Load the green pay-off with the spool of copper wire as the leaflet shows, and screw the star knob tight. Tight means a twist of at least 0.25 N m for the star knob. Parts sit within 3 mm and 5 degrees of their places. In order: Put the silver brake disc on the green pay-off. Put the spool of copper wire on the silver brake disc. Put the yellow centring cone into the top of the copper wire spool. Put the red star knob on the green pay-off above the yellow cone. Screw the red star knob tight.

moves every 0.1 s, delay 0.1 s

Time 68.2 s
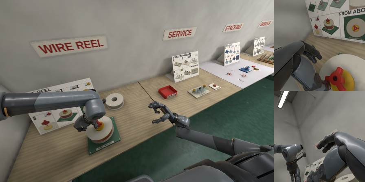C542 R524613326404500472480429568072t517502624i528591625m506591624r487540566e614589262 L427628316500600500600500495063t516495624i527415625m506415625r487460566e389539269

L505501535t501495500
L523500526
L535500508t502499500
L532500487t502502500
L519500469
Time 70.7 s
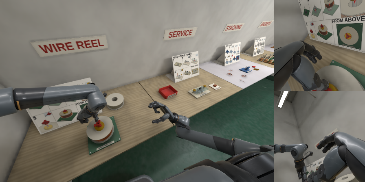C542 R524613325404500472480429568072t517502624i528591625m506591624r487540566e614589261 L434629326500600499600500495056t517487623i527415625m506415625r487460567e397542276

L512500467t501504500
L490500465t499505500
R499499498 L474500477t498504500
L465501497t497501500
R499500500 L470501516
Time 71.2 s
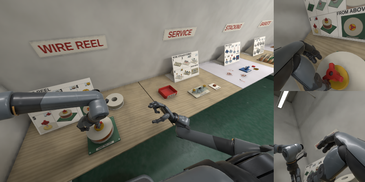C542 R524613326404500472480429568072t517502624i528591625m506591624r487540566e614589262 L429629315500600500600500495064t517496623i527415625m506415625r487459567e390540270

L485501532t499496500
L506500534
L525500526t502496501
L534500507t502499501
L533500485t502501500
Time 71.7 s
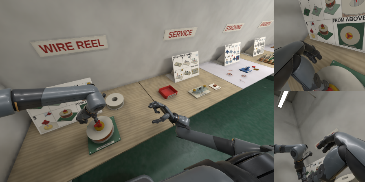C542 R524613325404500472480429568072t517502624i528591625m506591624r487540566e615589261 L431629327500600500600500495057t516489624i527415625m506415625r487460567e397542276

R501499499 L517500470t501503500
L495500467t499504500
L491501480t498504500
L504502504
L512502516t497500500
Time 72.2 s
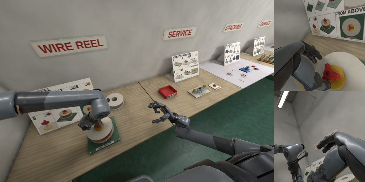C542 R524613326404500472480429568072t517502624i528591625m506591624r487540566e615589262 L437629318500600500600500495061t518493624i527415625m506415625r487459567e396542276

R501501502 L509501512t499499500
hold
hold
hold
hold
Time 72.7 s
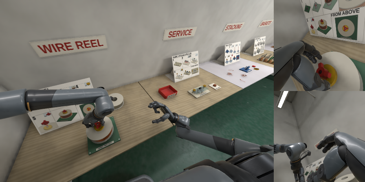C542 R524613326404500472480429568072t517502624i528591625m506591624r487540566e614589262 L438630320500600500600500495061t516492624i527415625m506415625r487459567e397543277

Le503496502
Le505492503
Le506486503
R500500499 Li500502500m500502500e507485503
L500499501t500494500i499507500m500507500
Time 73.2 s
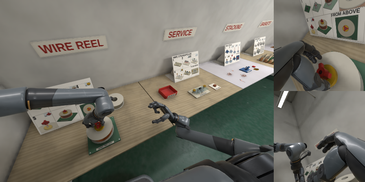C542 R523613326404500472480429568072t517502624i528591625m506591624r487540566e614589262 L438630320500600500600500495061t516492624i527415625m506415625r487459567e400538278

Lt500489500i499512500m500512500
Lt500489500i499512500m500512500
L500500501t500490500i499512500m500513500
L500500501500507500500t500498500i499511500m500512500
L500500501500515500500t501496499i500500499m500501499
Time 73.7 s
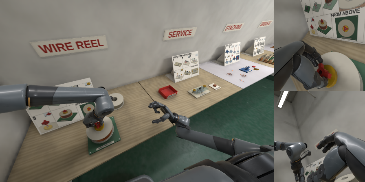C542 R524613325404500472480429568072t517502624i528591625m506591624r487540566e614589262 L439630320500600500600500494034t516482624i526431625m506432625r487460567e400537278

L500500501500523500500t502487497i500502498m500501497r500500497
L501500502500530500500
L500500502500533500500t500487498i500505499m500502499r500500497
L500499502500533499500t500486497i499507499m500503499r500500497
L499499502500531499500t500483496i499509498m500505499r500500497
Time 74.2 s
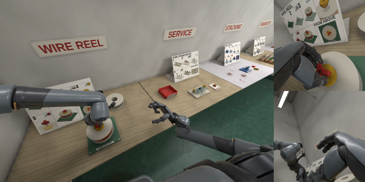C542 R524613326404500472480429568072t517502624i528591625m506591624r487540566e614589262 L439630322500600500582500442030t517479623i526430624m506434623r487459563e395532273

L500499502500529500500t500480495i499511497m500505498r500500497
L500499502500525500500t500477494i499512497m500505498r500500497
L499499501500521500500t500476493
L499499501501519500500t501472492i499515496m500507498r500499497
L500499502501519500500i499518496m500509498
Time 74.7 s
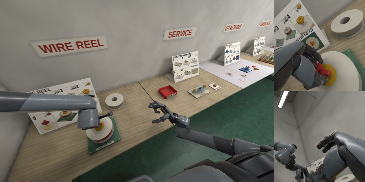C542 R524613326404500472480429568072t517502624i528591625m506591624r487540566e614589262 L440630322500600500549500413027t517478623i526430624m506437622r487459558e389529265

L500499502500520499500m500508498
L500500502500519499500t500472491m500506498r500499499
L500500501500515500500
L500500501500511500500
L500500502500508500500
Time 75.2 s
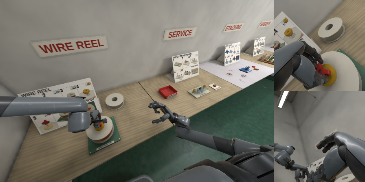C542 R524613326404500472480429568072t517502624i528591625m506591624r487540566e614589262 L441630322500600500524500403026t518478623i526430625m506439622r486458556e386527260

L500500502500507500500
L499500502500507500500
L500500502500507500500
L500500502500507500500t498472491i499519494m500505498
L500500502500507500500
